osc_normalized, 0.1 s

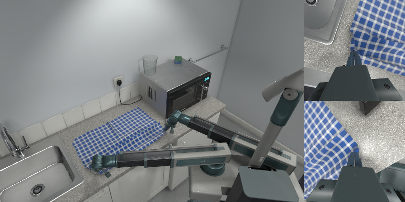R 407 468 945, 30 30 -91, 5 -95 -30, 2. L -9 878 944, 30 30 -91, 91 -38 18, 2. Camera -704 448 2107, 78 9 -62, 12 -99 0

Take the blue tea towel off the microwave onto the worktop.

[-0.056, -0.055, -0.018, -0.034, 0.029, 0.000, 0.89, -0.056, -0.057, -0.015, -0.032, 0.036, 0.000, 0.88]
